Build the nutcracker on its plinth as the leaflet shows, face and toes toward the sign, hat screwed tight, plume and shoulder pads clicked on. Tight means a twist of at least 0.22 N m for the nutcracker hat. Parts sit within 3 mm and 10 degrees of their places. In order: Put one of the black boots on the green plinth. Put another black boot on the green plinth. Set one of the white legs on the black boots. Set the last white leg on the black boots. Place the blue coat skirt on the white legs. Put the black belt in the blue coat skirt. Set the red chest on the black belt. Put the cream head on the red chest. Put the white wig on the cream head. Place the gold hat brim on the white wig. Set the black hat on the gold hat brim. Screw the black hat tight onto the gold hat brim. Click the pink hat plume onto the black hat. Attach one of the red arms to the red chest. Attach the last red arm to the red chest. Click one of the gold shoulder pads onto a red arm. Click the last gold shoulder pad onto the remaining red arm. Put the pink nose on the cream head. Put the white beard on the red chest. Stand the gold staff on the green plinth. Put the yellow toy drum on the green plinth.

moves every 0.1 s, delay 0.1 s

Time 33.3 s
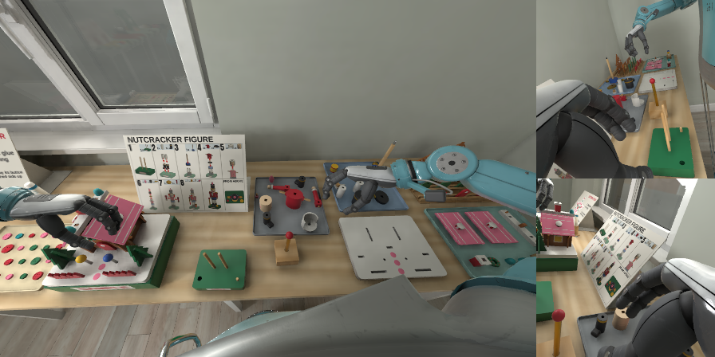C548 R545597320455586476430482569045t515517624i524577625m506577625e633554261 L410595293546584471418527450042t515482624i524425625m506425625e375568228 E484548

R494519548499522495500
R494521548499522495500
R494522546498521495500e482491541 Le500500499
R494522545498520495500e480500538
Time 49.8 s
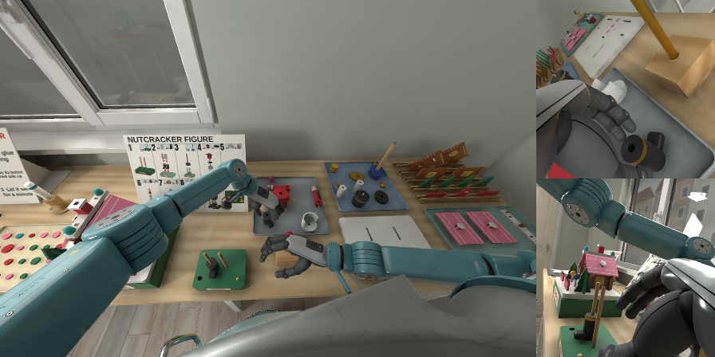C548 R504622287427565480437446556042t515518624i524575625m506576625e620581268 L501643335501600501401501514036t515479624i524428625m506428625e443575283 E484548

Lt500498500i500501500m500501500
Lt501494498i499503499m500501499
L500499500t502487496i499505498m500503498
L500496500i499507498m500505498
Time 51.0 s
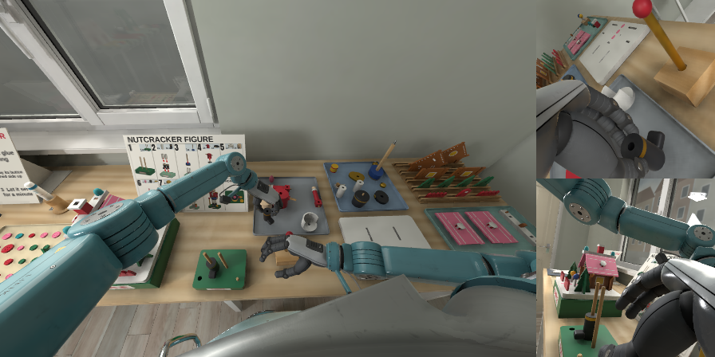C548 R504622287427565480437446556042t515518624i524575625m506576625e620581268 L501637335501600501401501514022t515472624i524434625m506436624e439573284 E484548

hold
hold
L498489497500505500500
L495478493500511500500
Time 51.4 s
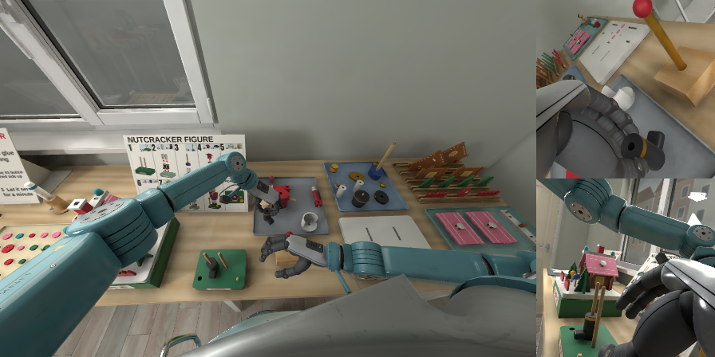C548 R504622287427565480437446556042t515518624i524575625m506576625e620581268 L501637335501600501401501514022t515472624i524434625m506436624e439572284 E484548

L488472484499516500500
L482470474499519501500
L478470468499520501500t502489497m500503499
L476472467499521500500t502487497i499507498m500504499
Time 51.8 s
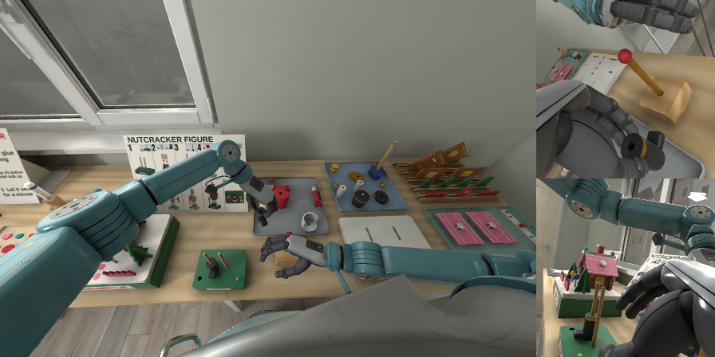C548 R504622287427565480437446557042t515518624i524575625m506576625e620581268 L496624326500600501408500539022t515472624i524434625m506436624e431568284 E484548

L475473467498522500500t503486496i499508498m500505498e472488497
L475473468498521501500e475486497
L476474468499516501500e474489494
L478474468499511500500i499509498e471491490
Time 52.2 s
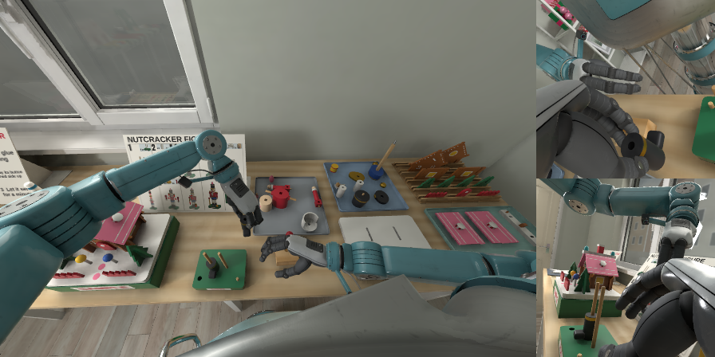C548 R504622286427565480437446557042t515518624i524575625m506576625e620581268 L485612312500600500424500565022t516471624i524434625m507436624e418564283 E484548

L477475466e468491487
L476476466
L477483468
L480492473
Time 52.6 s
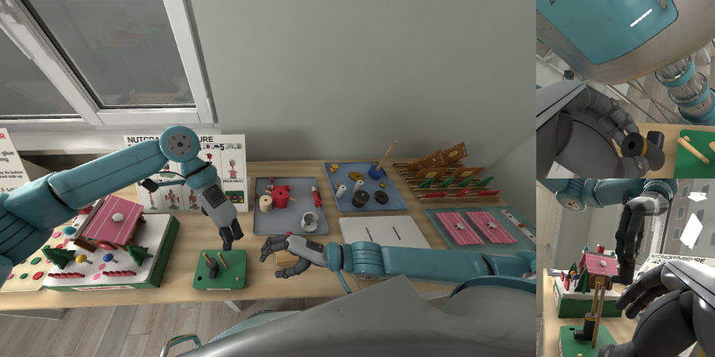C548 R504622287427565480437446556042t515518624i524575625m506576625e620581268 L476603299500600500428500570022t516471624i524434625m507436624e405560277 E484548

L488505484
L496514494
L500511500
hold
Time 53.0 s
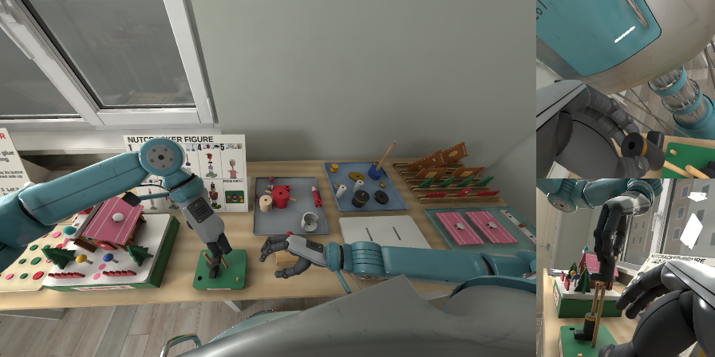C548 R504622287427565480437446556042t515518624i524575625m506576625e620581268 L471605292500600499428500569022t516471624i524434625m507436624e398561272 E484548

hold
L500500499
L500501499500501500500
L501503500499502501500
L501504500498503502500
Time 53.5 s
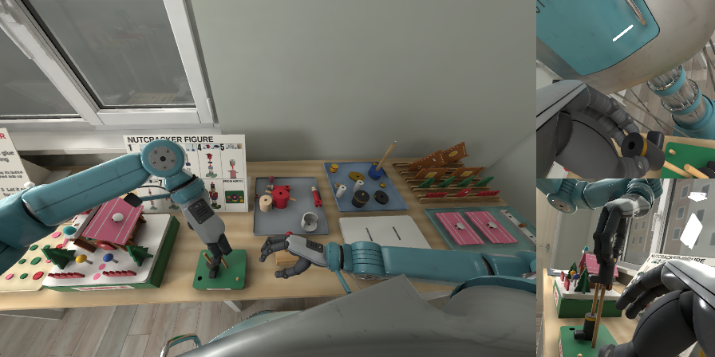C548 R504622287427565480437446556042t515518624i524575625m506576625e620581268 L471605292500600499428500570022t516471624i524434625m507436624e398562272 E484548

L501503500498502501500
L500503501t500487496m499504499
hold
L500502500
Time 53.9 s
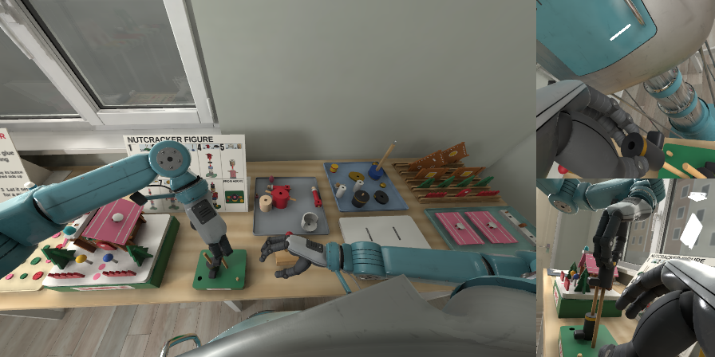C548 R504622287427565480437446556042t515518624i524575625m506576625e620581268 L471607292498600497430501572022t515471624i524434626m506436624e400562273 E484548

L499502500
hold
L499500499
L500500498
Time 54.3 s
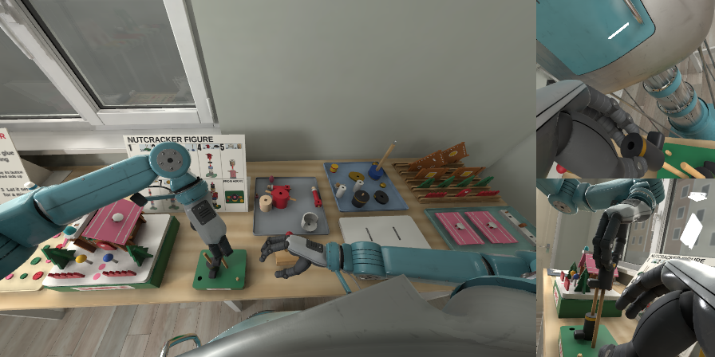C548 R504622287427565480437446556042t515518624i524575625m506576625e620581268 L471607292498600497430501572021t515471624i524434626m506435625e400563273 E484548

L501500499
L502501501
L501501502t503487497
L499501501
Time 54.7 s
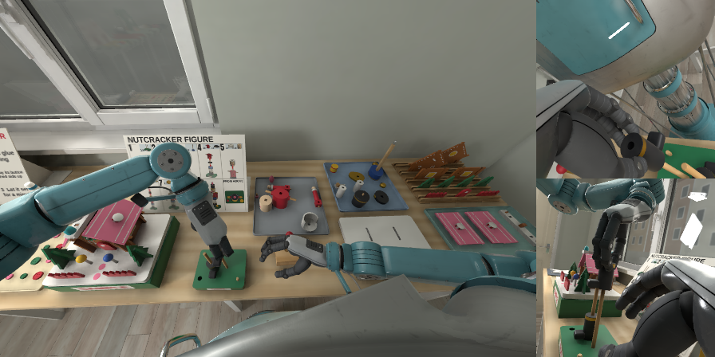C548 R504622287427565480437446556042t515518624i524575625m506576625e620581268 L471608292498600497430501572021t514471624i524434626m506435625e400563273 E484548

L499502500
L499503499
hold
L500501500
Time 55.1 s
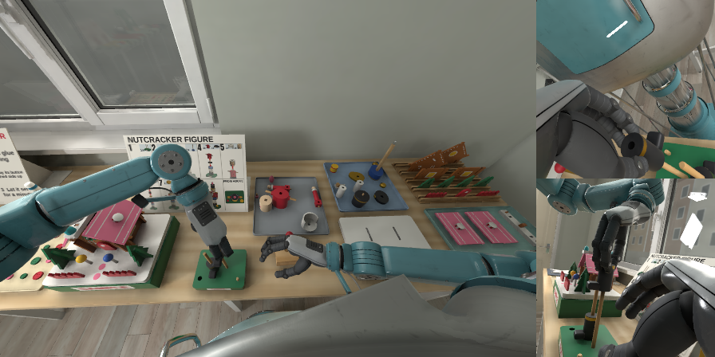C548 R504622287427565480437446556042t515518624i524575625m506576625e620581268 L471608291498600497430501572021t515471624i524434626m506436625e400563272 E484548

hold
hold
L500508500i498510497
L500517500
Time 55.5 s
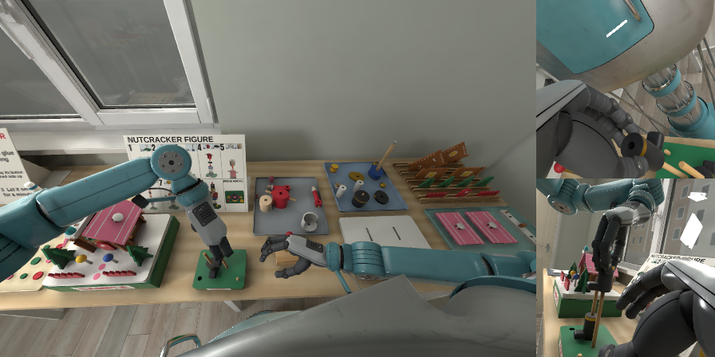C548 R504622287427565480437446556042t515518624i524575625m506576625e620581268 L471609292498600497430501572021t515471624i524434626m506436625e400564272 E484548

L500526500
L500532501499500500500e503511498
L500535500
L500534500
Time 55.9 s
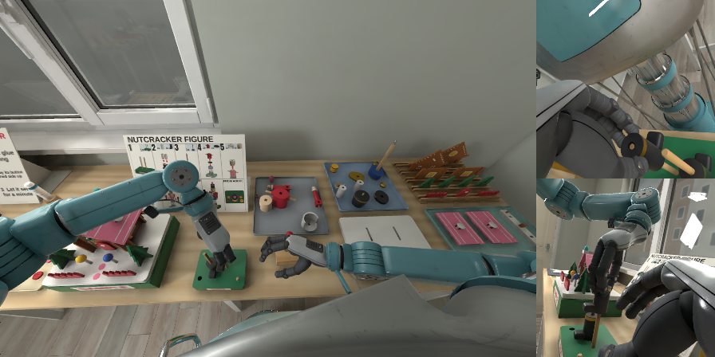C548 R504622287427565480437446556042t515518624i524575625m506576625e620581268 L471619292498600496430502572021t515471624i524434625m506436625e401568271 E484548

R500500500 L500531500
L501528501
L501522500
L500515500
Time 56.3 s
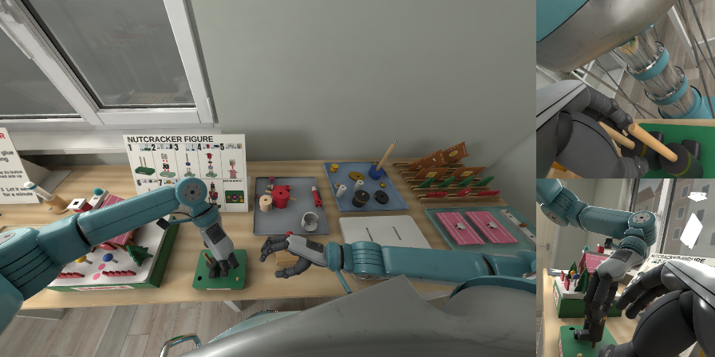C548 R504622287427565480437446556042t515518624i524575625m506576625e620581268 L471634292498600496430502572021t516471624i524434625m506436625e404574270 E484548

L500509500500499500500
L500505500
L500502500
hold
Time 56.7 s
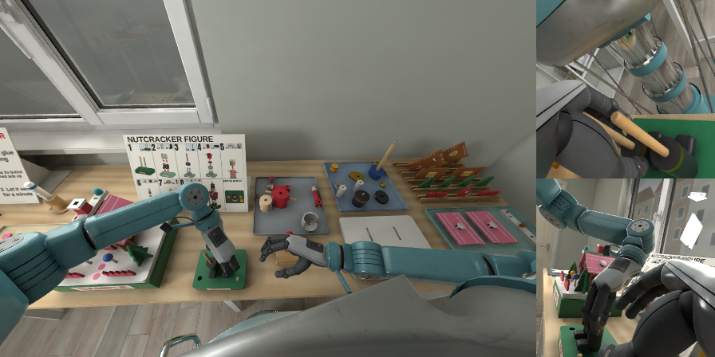C548 R504622287427565480437446556042t515518624i524575625m506576625e620581268 L471637292498600495430502571021t516471624i524434625m506436625e405576269 E484548

hold
R509498513497506492500 Lt500492498i499506498m500502499
R519496527494511485500 Lt500499500i500501500m500501500
R526494535493514481500 Lt500501500i500499500m500499500
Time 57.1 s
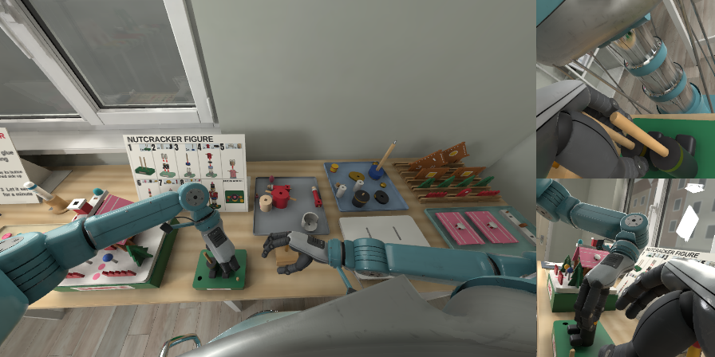C548 R507621290431570482437453562042t515518624i524575625m506576625e621580267 L471637292498600496430502571022t515472624i524434625m506436625e405576269 E484548

R528493539492517480500 L500499500t500501500i500498500m500498500
R529493541492520481500 L500488501499498500500t500502500i500498500m500497500
R529493541493522482500 L500473502498494499500t500502500i500498500m500497500
R529494540493523484500 L501461503497487498500t500507500i500494500m500493500
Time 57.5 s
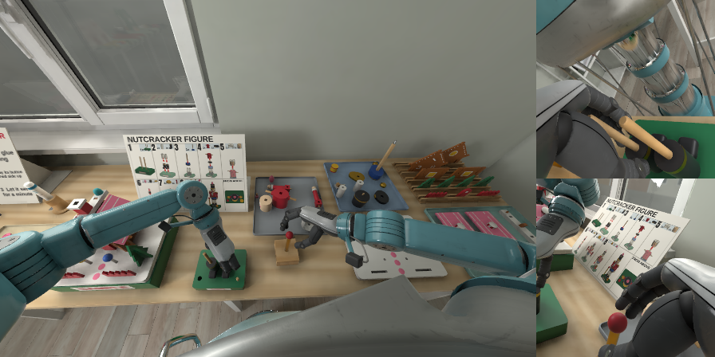C548 R520619307449585488446478581042t515518624i524575625m506576625e625574266 L471633292498600495428503569027t515474624i524431626m506433625e404575269 E484548

R529495540493524485500 L500455503496479496500t500508500i500493500m500492500e478483492
R530495541493525486500 L494452501495474495500
R531496540494526487500 L486454499494473495500m501496501
R532497538495527489500 L470470495493473494500
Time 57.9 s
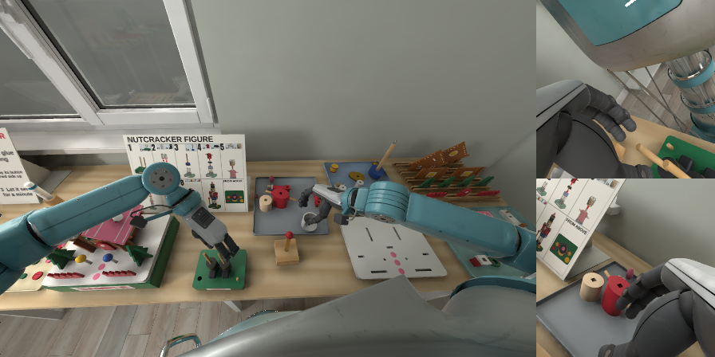C548 R533617325465593494475497597042t515518624i524575625m506576625e623576270 L470614293507599490410510543041t515481624i524425626m506425625e395569266 E484548

R534498538495527490500 L456489491493473494500
R535499537495527491500 L449507488494472495500
R535500536496528491500 L449517488494472495500e469492439
R537502535497528492500 L450522487494473495500
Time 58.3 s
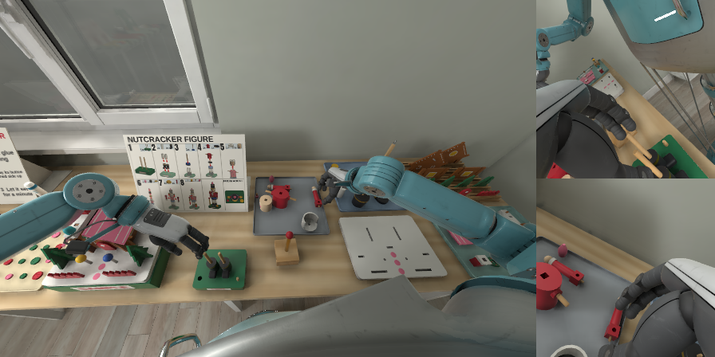C548 R547617339475597497510505599042t515518624i524575625m506576625e618580276 L455610290518597486402519508043t515482624i524424626m507424626e379565245 E484548

R538504534497528493500 L452523488494473495500
R539506532497529493500e486505516 L456521488495475496500
R540507530497529494500 L462518490495479497500
R542509529498528494500 L477511494497488498500
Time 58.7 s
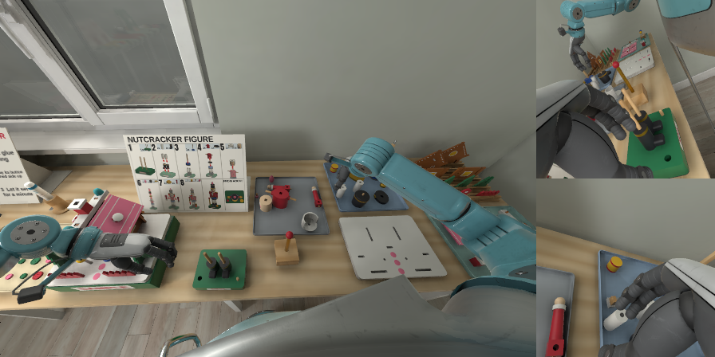C548 R566619355486599501555507583042t515518624i524575625m506576625e612583283 L433620284532594488410526464043t515482624i524424626m507424626e371561222 E484548

R542511527498528495500
R543512526498529495500
R543513525499529495500
R541516523499528495500 L500500500500500500500
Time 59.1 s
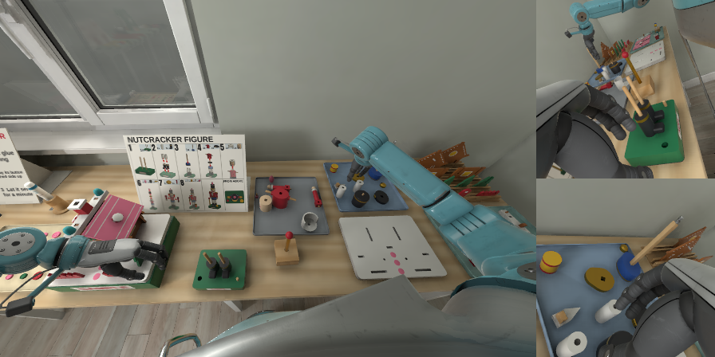C548 R584623366493600501585505553042t515518624i524575625m506576625e605585289 L429622283534593489413526457043t515482624i524424626m507424626e371559217 E484548

R537519521498527495500
R524525515499522496500
R510528508500515496500
R502520502500508497500
